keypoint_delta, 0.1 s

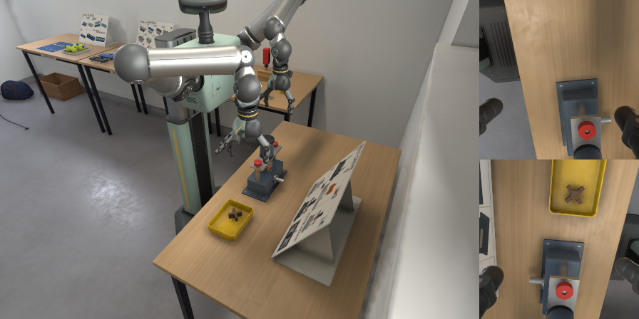R 13 561 760, 0 100 0, -94 0 35, 99, tips 0 -59 145, 23 101 131, 0 58 147, -23 102 129. L 146 561 1101, 0 100 0, 76 0 -65, 99, tips 0 59 145, 23 -102 129, 0 -58 147, -23 -99 132. Base. Camera 1625, -2 60 80, 100 3 0

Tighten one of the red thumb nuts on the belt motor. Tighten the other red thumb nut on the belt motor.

done
